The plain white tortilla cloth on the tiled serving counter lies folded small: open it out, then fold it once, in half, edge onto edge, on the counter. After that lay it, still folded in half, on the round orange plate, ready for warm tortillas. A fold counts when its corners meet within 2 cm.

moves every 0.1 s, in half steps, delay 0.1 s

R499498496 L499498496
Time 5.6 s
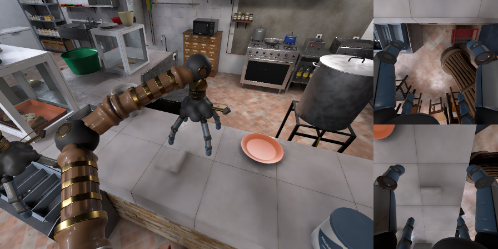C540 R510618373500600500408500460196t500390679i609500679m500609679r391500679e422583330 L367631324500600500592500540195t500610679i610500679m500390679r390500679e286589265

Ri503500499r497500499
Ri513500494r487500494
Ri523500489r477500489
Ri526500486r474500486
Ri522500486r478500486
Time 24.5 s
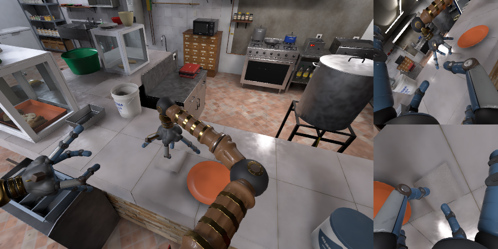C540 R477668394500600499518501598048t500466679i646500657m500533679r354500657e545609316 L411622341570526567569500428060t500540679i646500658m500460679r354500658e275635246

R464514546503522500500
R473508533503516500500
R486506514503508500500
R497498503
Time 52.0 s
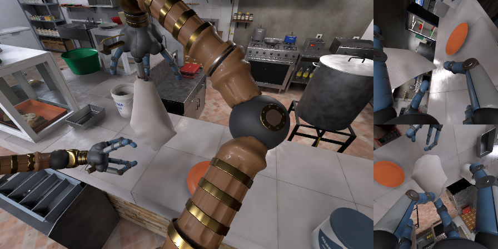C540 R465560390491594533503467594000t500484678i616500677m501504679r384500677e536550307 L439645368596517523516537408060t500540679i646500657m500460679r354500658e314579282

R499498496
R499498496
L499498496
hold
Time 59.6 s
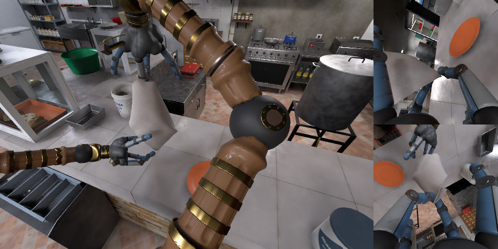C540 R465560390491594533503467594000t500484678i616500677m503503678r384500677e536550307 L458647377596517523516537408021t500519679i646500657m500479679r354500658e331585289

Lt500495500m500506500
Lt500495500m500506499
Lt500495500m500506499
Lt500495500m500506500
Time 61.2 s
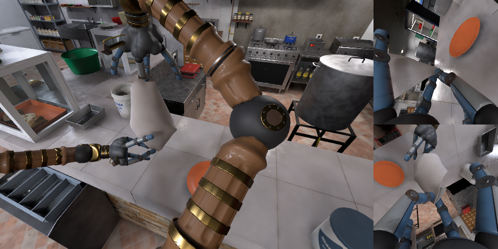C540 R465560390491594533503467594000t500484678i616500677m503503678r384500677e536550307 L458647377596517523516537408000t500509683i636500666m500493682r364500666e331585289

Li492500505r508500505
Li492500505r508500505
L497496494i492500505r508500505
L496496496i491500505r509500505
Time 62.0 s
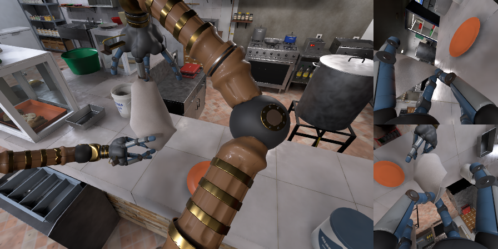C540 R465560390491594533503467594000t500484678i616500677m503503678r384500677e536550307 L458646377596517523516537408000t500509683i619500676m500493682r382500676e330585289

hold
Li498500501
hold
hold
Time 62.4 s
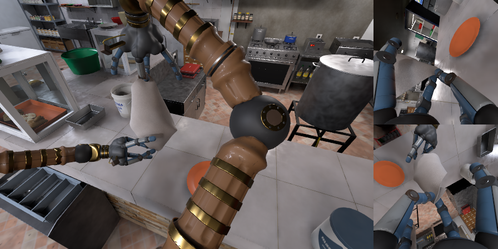C540 R465560390491594533503467594000t500484678i616500677m503503678r384500677e536550307 L458646377596517523516537408000t500509683i616500677m500493682r384500677e330585289

hold
hold
hold
R514502503 L493480496500492506500
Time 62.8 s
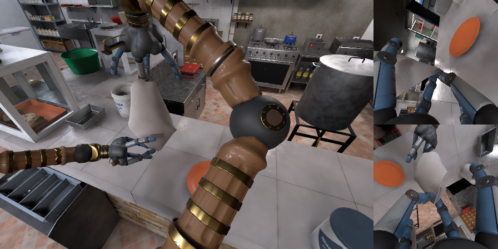C540 R465560390491594533503467594000t500484678i616500677m503503678r384500677e536550307 L458646377596517523516537408000t500509683i615500677m500493682r384500677e330585289

R534508511e510510498 L487462496500482511500
R552512515 L482452496502478516500
R564516521 L482448493502478518500
R567524523 L482444496502476521500
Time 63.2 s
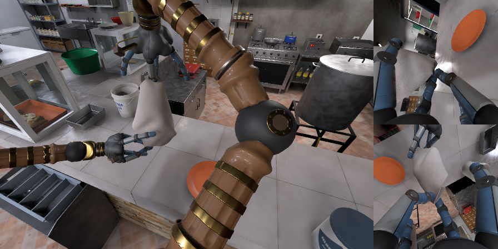C540 R474563394491594533503467595000t500484678i616500677m503503678r384500677e539552306 L455639377590526536524539411000t500509683i615500677m500493682r384500677e325577286

R565536522e524530496 L480444497503476523500
R558546515e528532491 L480446497503478523500
R552554509e531542494 L479446496503478523500
R548558505e532544493 L483446495503478523500e504458484
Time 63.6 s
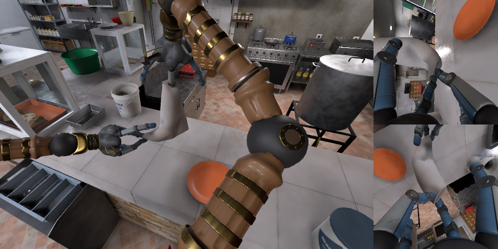C540 R490574399491594533503468595000t500484678i616500677m503503678r384500677e548561303 L450626378574541553533546418000t500510683i615500677m500493682r384500677e319562279

R548562505e531546491 L482446496503476523500e508464489
R542566502499498501500e528552494 L483446495502476524500e514470491
R534570500496496507500e527556496 L483446495500476523500e517478497
R525574497493492510500e524562498 L483446497499476521500e521486501
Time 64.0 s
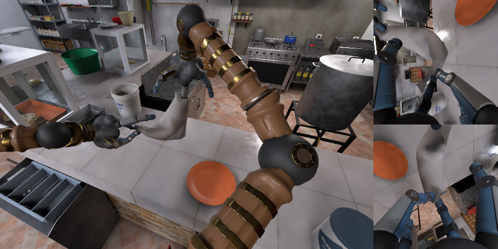C540 R498587400490594532502468595000t500484678i616500677m503503678r384500677e553569301 L445616378558551564538553424000t500510683i615500677m500493682r384500677e319557276

R521574496494492511500e520566500 L482444499499474521500e527490507
R518574496494492511500e518566498 L482444499497474520500e531498511
R518570493492490511500e514560500 L483444497496474516500e533504515
R513558493493492510500e509550503 L484450499494476514500e537506517
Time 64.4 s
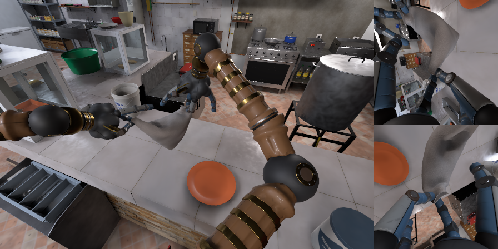C540 R504606400478594525498474597000t500484678i616500677m503503678r384500677e560586298 L440603379534560573544558432000t500510683i615500677m500494682r384500677e324554277

R508542494496494507500e504538501 L486460500494480511500e537506517
R504522496 L493476499499488507500e527506512
L497492497500496503500
hold
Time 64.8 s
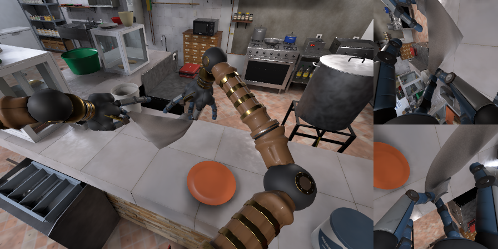C540 R505613400474594522496476597000t500484678i616500677m503503678r384500677e561591298 L438597379523564573547559434000t500510683i615500677m500494682r384500677e328554278

hold
hold
hold
L501498496
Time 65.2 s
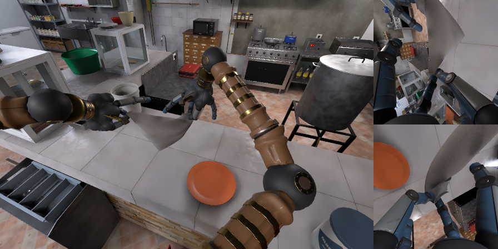C540 R505612400474594522496476597000t500484678i616500677m503503678r384500677e561591298 L438597379523564574547559434000t500510683i615500677m500494682r384500677e328554278

L501498496
hold
hold
hold
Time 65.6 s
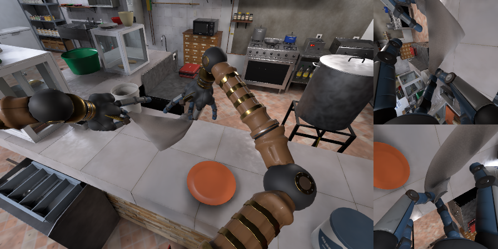C540 R505613400474594522496476597000t500484678i616500677m503503678r384500677e561591298 L438598379523564574547559434000t500510683i615500677m500494682r384500677e329554279

hold
Rt500507495i504500498m497489492r497500498
Rt500494499i515500492m497510499r485500492
Rt500482500i517500491m497528502r478500487
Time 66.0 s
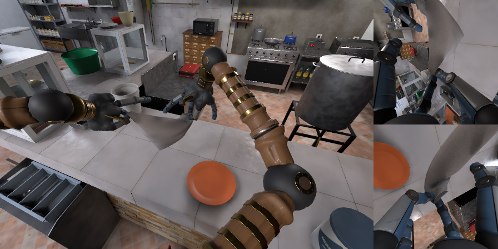C540 R505613400474594522496476597000t500483678i617500676m503503678r383500677e561591298 L438597379523564574547559434000t500510683i615500677m500494682r384500677e329554279

Rt500480501i522500486m497533503r482500489
Rt500482502i518500487m499527502r485500489
Ri513500489m500518500r488500491
Ri507500494
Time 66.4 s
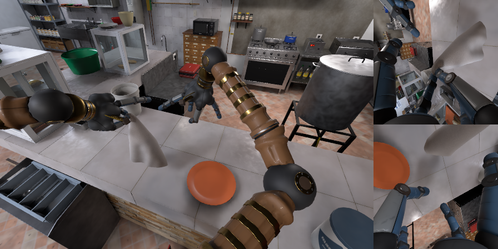C540 R505612400474594522496476597051t500463679i641500662m500533679r361500663e561591298 L438598379523564574547559434000t500510683i615500677m500494682r384500677e329554279

Rm500505500
hold
hold
hold
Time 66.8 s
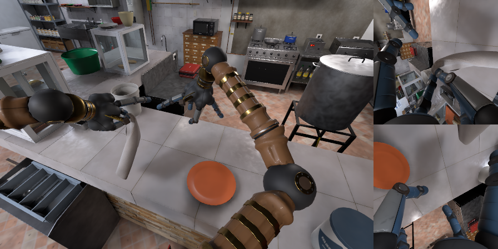C540 R505612400474594522496476597060t500460679i646500657m500540679r355500659e561591298 L438598379523564574547559434000t500510683i615500677m500494682r384500677e329554279

hold
hold
R497496494
hold
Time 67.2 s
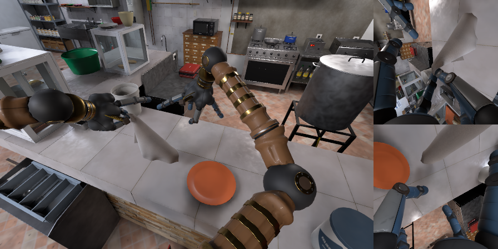C540 R505612400474594522496476597060t500460679i646500657m500540679r355500659e561591298 L438598379523564574547559434000t500510683i615500677m500494682r384500677e329554279

hold
hold
R514506491 L499488499497496497500e510512510
R531518488500500503500 L499478501494492494500e514518514
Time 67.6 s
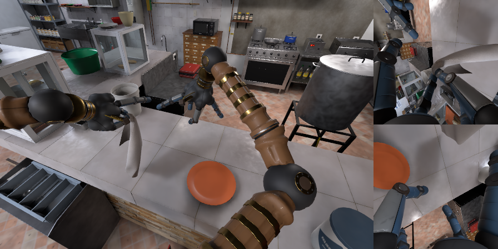C540 R505613399474594522496476597060t500460679i646500657m500540679r355500659e562591298 L438597379523564573547559434000t500510683i615500677m500494682r384500677e329554279

R537526483499502513500 L500474500493492496500e517518514
R534528480499502524500 L501476499493492496500e517520514
R518524481497502531500 L500474500494492494500e517518514
R501518484496504533500 L496474501494492494500e519516513
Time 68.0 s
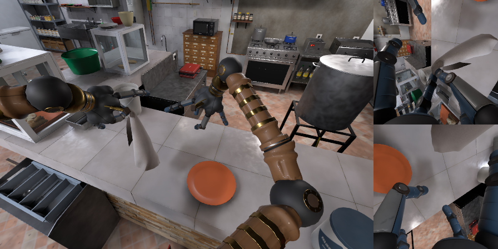C540 R513619396463590522500477597060t500460679i646500657m500540679r355500659e566599292 L438592380521567571554553434000t500510683i615500677m500494682r384500677e331557281

R491514486497504534500 L494476500493492496500e521516513
R491514486496502535500 L494476500493492496500e524514512
R496514484496502535500 L499474501494492494500e524514512
R496516484497502534500 L500474500494492494500e524514512
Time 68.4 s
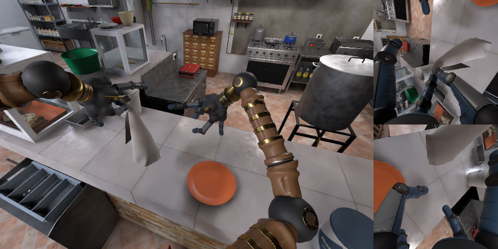C540 R510622393438576520509482598060t500460679i646500657m500540679r355500659e568617287 L438586381520571568560546435000t500510683i615500677m500494682r384500677e334560283

R496514484497504534500 L500476500494492494500e527514512
R496514484496504535500 L497476500493492496500e528512511
R494516486496502535500 L496476501491492494500
R491516486497502534500 L497476500493492493500
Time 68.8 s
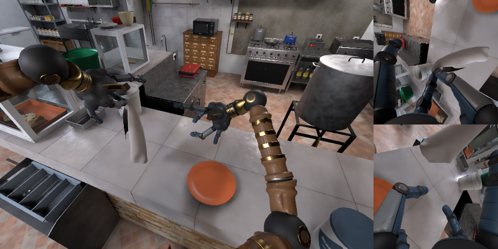C540 R509625391423560520516487598060t500460679i646500657m500540679r355500659e568628284 L438582382519573565565540436000t500510683i615500677m500494682r384500677e338561284

R493516485497502534500 L497474500494490494500
R493516485496502535500 L497472500494492494500
R493516485496504535500e479566485 L499474499494492494500
R493516485499504533500e477564483 L497476500493492496500
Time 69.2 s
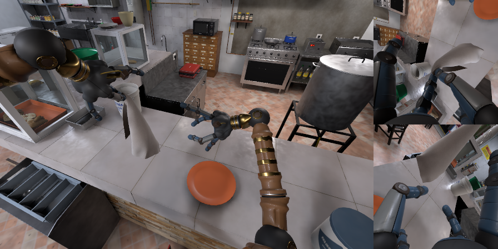C540 R507628389410538521520495598060t500460679i646500657m500540679r355500659e564644280 L437577383518576562571534438000t500510683i615500677m500494682r384500677e342559284

R494512486499502527500e477552489 L497476500493492496500
R496508490497500520500e482536496 L499478499496492496500
R496504493500500511500e490518502 L499486499497496497500
Re496504504 L497494497
